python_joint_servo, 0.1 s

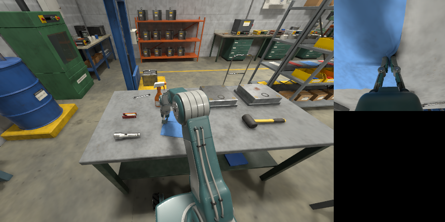R joints -8 39 89 0 52 18, 581 76 16, 0 0 -100, 18 98 0, 4. Base. Head -8 42. Camera 25 144 630, 73 -10 -67, -14 -99 0
arm.servo_j([-0.133, 0.682, 1.549, 0.004, 0.907, 0.310])
arm.gripper.move(0.004)
base.move(0.000, 0.000, 0.000)
head.move(-0.140, 0.733)

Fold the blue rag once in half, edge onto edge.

arm.servo_j([-0.074, 0.637, 1.584, 0.133, 0.891, 0.172])
arm.gripper.move(0.000)
